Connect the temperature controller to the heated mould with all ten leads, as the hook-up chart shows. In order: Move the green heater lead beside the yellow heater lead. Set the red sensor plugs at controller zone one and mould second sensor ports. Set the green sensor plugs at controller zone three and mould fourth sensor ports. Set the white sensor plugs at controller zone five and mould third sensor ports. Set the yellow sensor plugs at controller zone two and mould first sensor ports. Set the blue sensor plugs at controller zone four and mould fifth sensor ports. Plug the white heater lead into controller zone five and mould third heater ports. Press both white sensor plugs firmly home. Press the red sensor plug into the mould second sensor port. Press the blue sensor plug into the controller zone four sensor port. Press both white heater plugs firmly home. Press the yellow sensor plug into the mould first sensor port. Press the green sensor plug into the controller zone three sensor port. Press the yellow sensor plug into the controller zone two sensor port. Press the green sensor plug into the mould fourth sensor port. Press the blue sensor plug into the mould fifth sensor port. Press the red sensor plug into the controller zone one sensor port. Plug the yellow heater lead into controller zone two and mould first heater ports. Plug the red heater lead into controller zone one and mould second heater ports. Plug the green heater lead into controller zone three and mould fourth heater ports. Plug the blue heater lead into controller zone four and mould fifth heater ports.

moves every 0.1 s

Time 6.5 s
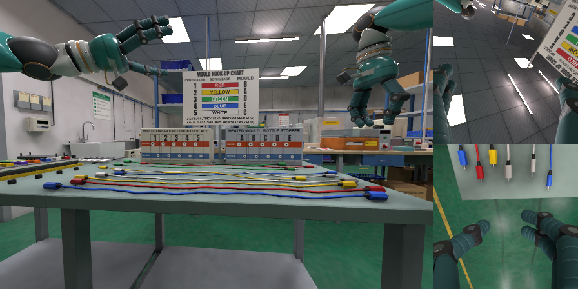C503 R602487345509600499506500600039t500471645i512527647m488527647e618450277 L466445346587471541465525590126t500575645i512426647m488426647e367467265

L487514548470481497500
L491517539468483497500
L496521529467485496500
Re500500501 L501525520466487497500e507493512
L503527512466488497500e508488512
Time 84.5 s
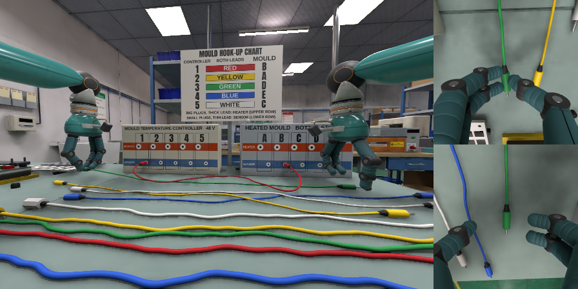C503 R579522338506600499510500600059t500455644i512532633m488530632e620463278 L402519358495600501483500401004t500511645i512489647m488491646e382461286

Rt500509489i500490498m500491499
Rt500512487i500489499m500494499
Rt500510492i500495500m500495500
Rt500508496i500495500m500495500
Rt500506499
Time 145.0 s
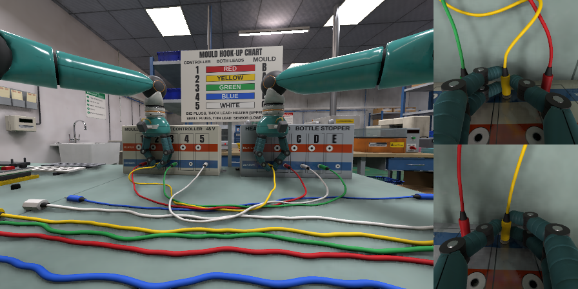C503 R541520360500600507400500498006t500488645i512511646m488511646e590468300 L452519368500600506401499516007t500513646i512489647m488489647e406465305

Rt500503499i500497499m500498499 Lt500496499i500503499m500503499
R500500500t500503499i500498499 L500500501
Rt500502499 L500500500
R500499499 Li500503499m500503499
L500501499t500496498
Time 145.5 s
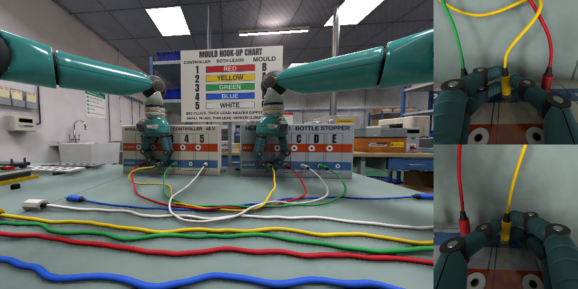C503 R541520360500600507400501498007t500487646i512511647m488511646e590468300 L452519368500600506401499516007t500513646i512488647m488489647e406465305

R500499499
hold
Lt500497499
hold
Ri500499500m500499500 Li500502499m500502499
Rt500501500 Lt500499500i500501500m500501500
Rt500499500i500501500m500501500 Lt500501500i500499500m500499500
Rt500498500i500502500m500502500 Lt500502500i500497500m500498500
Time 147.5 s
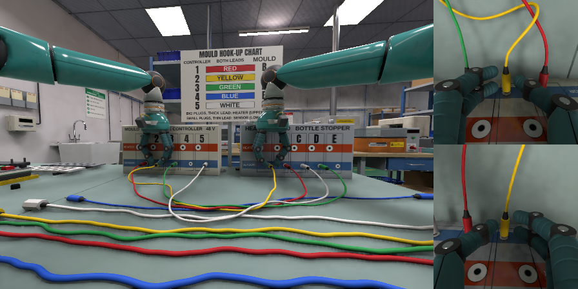C503 R541516359500600508400501499019t500482646i512517647m488517647e590466299 L452516367500600506401499516019t500518645i512483647m488483647e405464305

R500489492500501500500 L499488492500498500500
R499488488500504500500 L499487488500496500500
R499488484500509500500 L498489483500491500500
R500490481500514500500 L498491479500487500500
R504493484500515500500 L498495480500486500500
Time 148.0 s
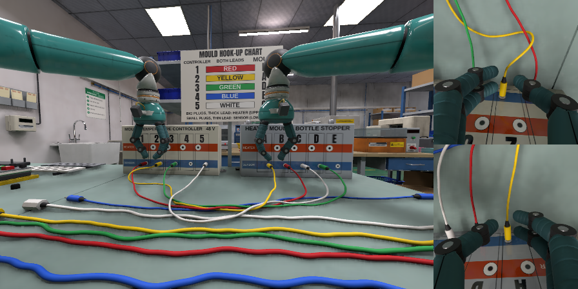C503 R540510351502600508401500514019t500482646i512517647m488517647e594464297 L451510358499600507400499501019t500519645i512483647m488483647e400461302

R509496487499515500500 L497497483500487500500
R516498489499515501500 L495498486499487500500
R522499490500515501500m500499500e519496489 L493498487499486499500i500501500m500501500e490494493
R528500490500516500500e522495486 L492498487499485499500
R531500490499516500500 L491498487500485500500
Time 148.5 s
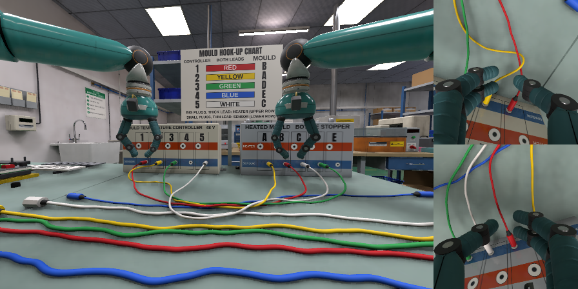C503 R552508345503600507409500542018t500482646i512517647m488517647e603461292 L447508351498600506403500474018t500518645i512483647m488483647e394458298

R532499491499516500500 L491498487500485500500
R532499491500517500500t500501500i500499500 L491498487500485500500
R532500490500517500500 L490500486499484500500t500499500
R532500490500517501500 L490500485499484500500
R531500490499517501500 L490501485500484500500e489495489
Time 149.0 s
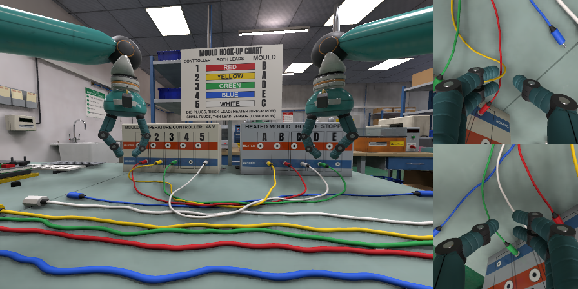C503 R569508340504600506427499568017t500483646i512516647m488517647e615460282 L442507343497600505415500447017t500518645i512483647m488484647e388457292

R529501491499518500500 L491501485500484500500e490494489
R527502491500518500500 L492502486500483499500
R527504489500519500500 L492504486500483499500
R527503489500519500500 L492504486500483500500
R526505489499518500500e512495482 L492506485499483500500
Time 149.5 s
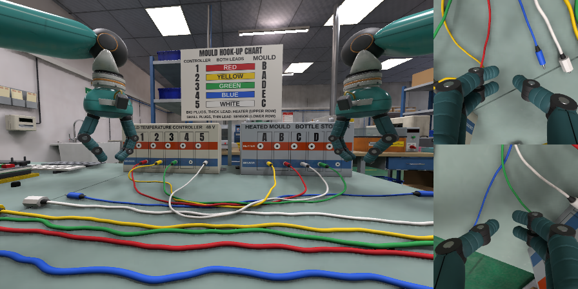C503 R584509334505600504454499589017t500483646i512516647m488517647e623459273 L438509335496600504436500423017t500518645i512483647m488484647e383455286

R526507489499518500500 L491506485499483500500
R526507490500517500500 L491506486500484500500
R524507490500516500500 L493506486500486500500
R521506491500514500500 L494506487500487500500
R519507492500512500500 L495507488499489499500
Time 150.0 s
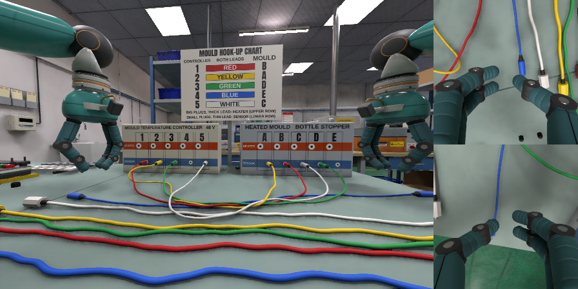C503 R597513329506600502482499598017t500483646i512516647m488517647e629458263 L434513328495600503459501409017t500518645i512483647m488484647e378455281

R518508493500510500500 L495507489499490499500
R517508495500509500500 L495507491500492500500
R515508496500507500500 L495508492500494500500
R512509496500506500500 L496508493500495500500
R509509496500504500500 L496508494500496500500
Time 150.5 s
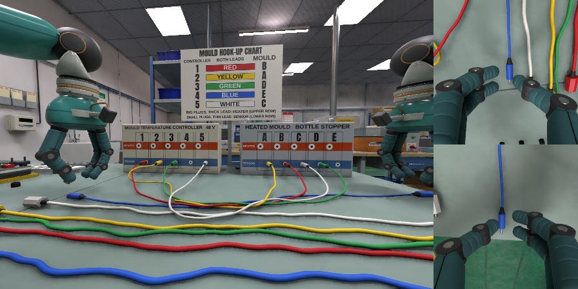C503 R604518326506600501497499600017t500483646i512516647m488517647e632458258 L431517323495600502471501404017t500518645i512483647m488484647e375455277

R508509496500503500500 L497509495500497500500
R507508496500503500500 L498508496500497500500
R504504498 L499504498
hold
R501500500
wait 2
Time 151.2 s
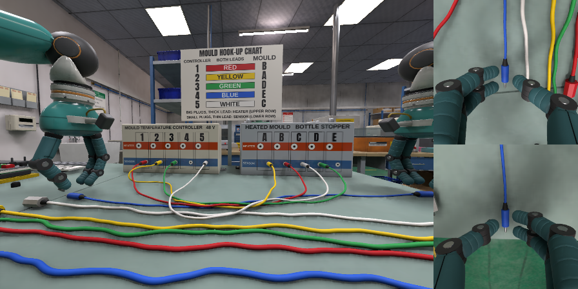C503 R607520325506600501500499600017t500483646i512516647m488517647e633458256 L431519322495600502475501403017t500518645i512483647m488484647e374456275

hold
R499504500499500500500 L500505501
R498508501499499501500 L501511502499501500500
R498510501 L501512502
R499510501 L502510501
R500508501 L501508500
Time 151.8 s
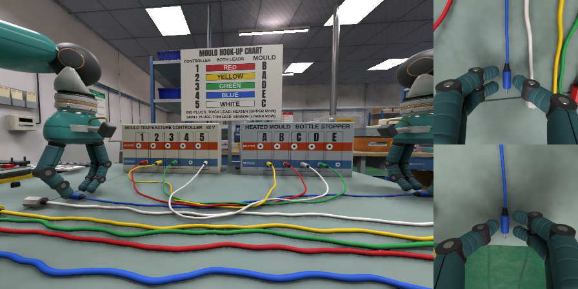C503 R606524325505600500499500600017t500483646i512516647m488517647e632460256 L431524322495600501474500404017t500518645i512483647m488484647e375458277

R500506500 L500507499
R499504500 L499505499
R499503500 L499503500
hold
R500503500t500499500i500501500 L499503500
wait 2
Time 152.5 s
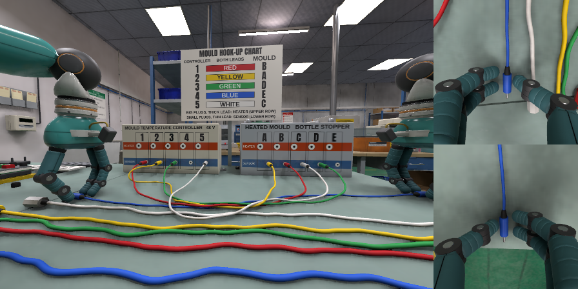C503 R606525326505600500499500600017t500483645i512516646m488517647e632460257 L431525323495600502474500404017t500518645i512484646m488484647e375458277

Rt500504500i500497501m500496500 Lt500497501i500503501m500504500
Rm500495500 Lt500496500i500504500m500505500
Rt500505500i500496500m500495500 Lt500495500m500505500
Rt500505500i500495500m500495500 Lt500494500i500505500m500505500
Rt500505500i500495500m500495500 L500503500i500504500m500505500
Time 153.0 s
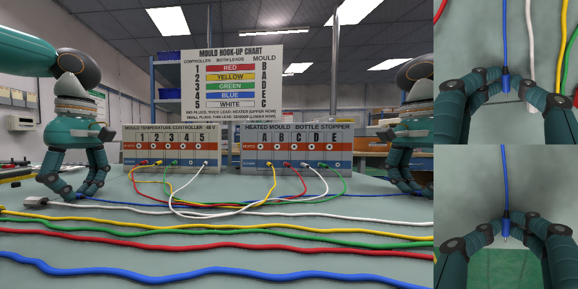C503 R606525326505600500499500600008t500487646i512513647m488512647e632460257 L431525322495600501474500404008t500513646i512488646m488489647e375458277

Rt500499500i500498500m500499500 Lt500499500i500504501m500501500
Rt500503498i500498499m500497498 Lt500497499i500501500m500502499
Rt500506497i500496498m500495497 Lt500494497i500503498m500505497
R500500499t500509496i500495498m500493497 L500500500t500490496i500504498m500507497
R500495499 L501496500t500490496i500505498
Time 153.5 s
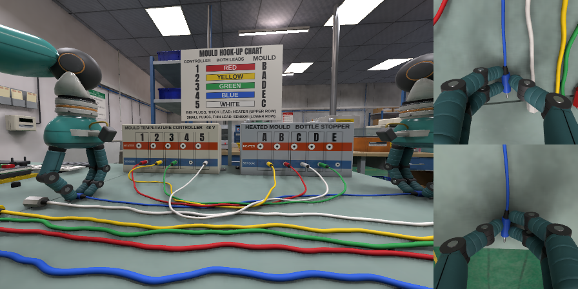C503 R606525325505600500499500600006t500488645i512512646m488510646e632460257 L431525322495600501474500404005t500512645i512489646m488490646e375458277

R501491500i500495498 L501491500
R501489500t500506497m500495498 L500489500i500506498
R500487501t500505499i500496499m500496499 L499487501
R499486502 L500487502
R499491501 L500492502
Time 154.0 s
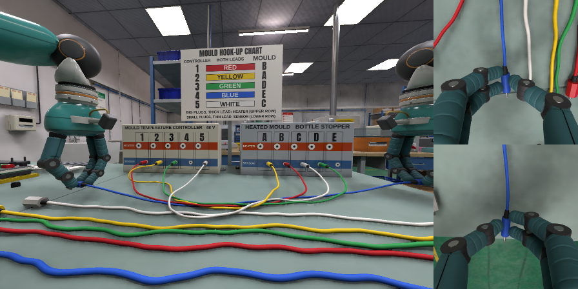C503 R607519326505600500499500600006t500488645i512512646m488511647e632459257 L431519323495600501474500404005t500512645i512489646m488490647e375457277

hold
R500500500
hold
R500499500500499500500 L501499500
R498494501500496500500 L506495500500504500500e504496504
R495489501500492500500 L512491501500508500500
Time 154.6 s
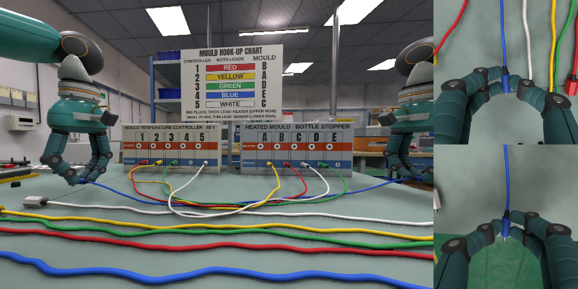C503 R606517326505600500495500600006t500488646i512512647m488511647e632459257 L433517323495600501470500405005t500512645i512489646m488490647e376456277

R494487501500489500500e498494503 L516488502500510500500
R493487501500488500500 L518486502500511500500
R493488501500488500500 L519486503500512500500
R493489500499487500500 L520488503500513500500
R494487501500486500500 L519487504500513500500
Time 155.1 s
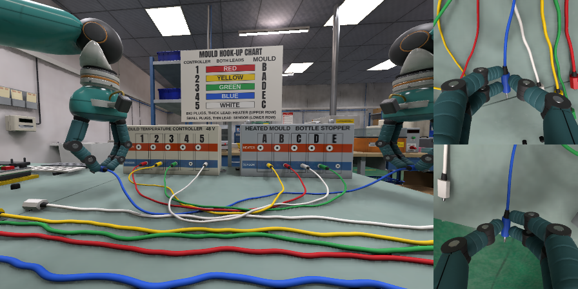C503 R602511326505600501472501596006t500488646i512512647m488511647e631458258 L443511324495600502450500414005t500512645i512489646m488490647e381455284

R494488501500486500500 L519487504500513500500
R493490502500485500500 L519489506500514500500
R493492502500484500500 L519492508500515500500
R494495503500484500500 L519495509500516500500
R494497503500484500500 L519497509500516500500
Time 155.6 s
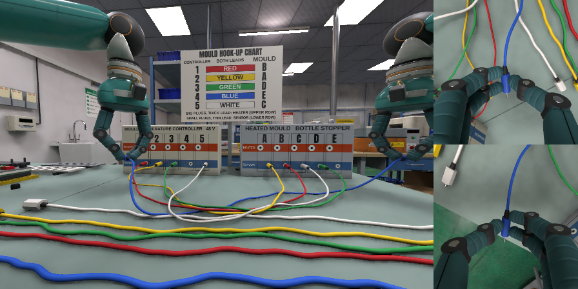C503 R599507327504600502445500584006t500488646i512512647m488511647e630457260 L453507328496600503428499431005t500512645i512489646m488490647e388455292

R494499504500484500500 L519500510500516500500
R495500505500483500500 L520501512500516500500
R495501507499483500500 L520500512500516500500
R496502508500483500500 L520499512500516500500
R496502510500482500500e496500507 L519500514501517500500
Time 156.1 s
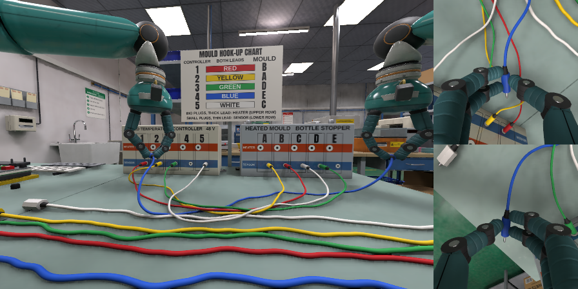C503 R596507331503600503422501562006t500488646i512512647m488511647e629458263 L464507335497600504410499456005t500512645i512489646m488490647e398457299

R495502510500482500500 L518501515501517500500
R495501512500482500500 L517501516500517500500
R496502512500483500500 L516501517500517500500
R496502512500483500500 L514502517500516500500
R496503512500483500500 L511503517501516500500
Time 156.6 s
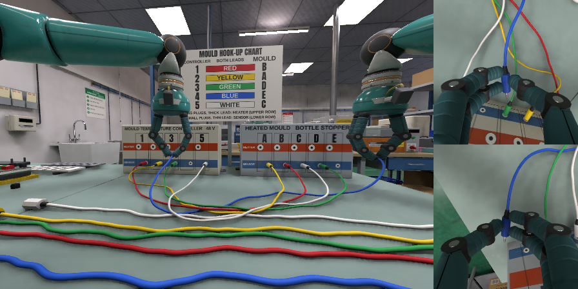C503 R594508337502600504406501533006t500488646i512512647m488511647e626459268 L472507344498600505401499486005t500512645i512489646m488490647e407459305

R496505514500482500500 L509506518501517500500
R496508516500481499500 L509509520500518500500
R497514517501481500500 L508514521500518500500e513505506
R498518518501483500500e492507513 L507517520500517500500
R499515517500488500500 L505515518500512500500
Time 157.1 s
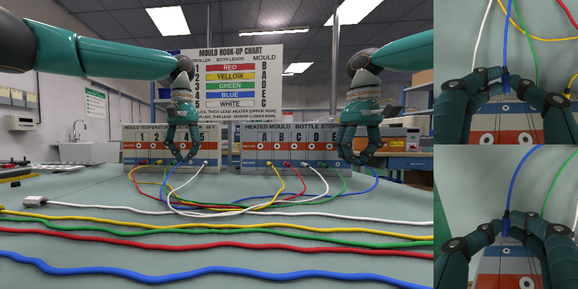C503 R592513346501600504400501501006t500488646i512512647m488511647e622462275 L477513354500600505402499518005t500512645i512489646m488490647e415461309

R500509515500493500500 L503511515501506500500
R501508511t500505497i500496498 L501508513
R501505508 L500505512500501500500
R500503507 L500503509
R500502506 L500502506
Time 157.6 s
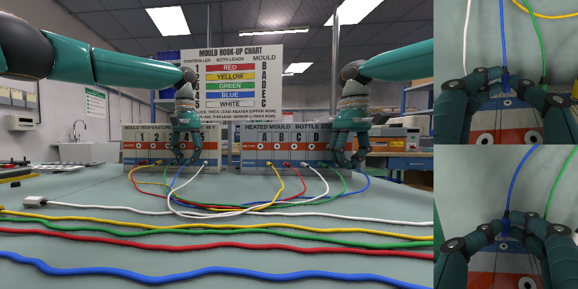C503 R592516352501600504400501497006t500488645i512512646m488511647e618464279 L477516361500600505402499521005t500512645i512489646m488490647e419463311

R500500505 L500501505501500500500t500492497i500507497
R500499504 L500501504
hold
hold
hold
R502501500500499500500 L500500501500499499500
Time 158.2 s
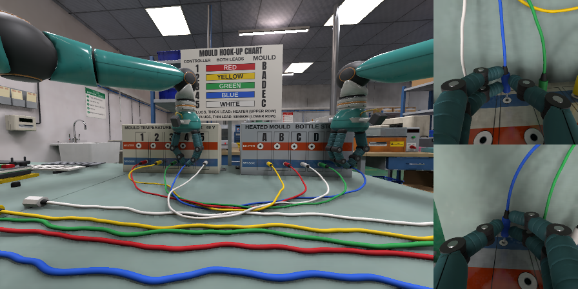C503 R592516353501600504400501497006t500488645i512512646m488511647e617465281 L477516362500600505402499521005t500512645i512489646m488490647e420464311

R502502500501498500500 L501501503
R502501501 L501501503
R501500501 L501500503
L500499503
R500500502 L500500503
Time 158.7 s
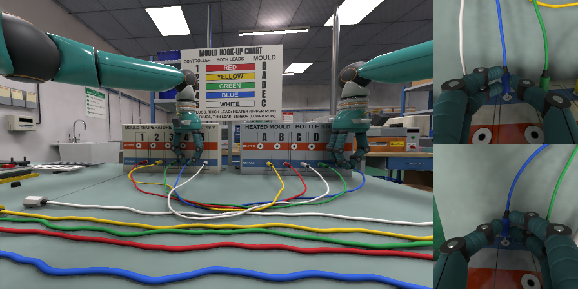C503 R593517353501600505400501495006t500488645i512512646m488511647e618465280 L477517364501600505402500521005t500512645i512489646m488490647e421464311

R501500503 L500500504
R501501503 L500500504
Lt500495498i500504498m500504499
L501500502500500500500t500494498i500505498
Lt500493497i500506498m500506498
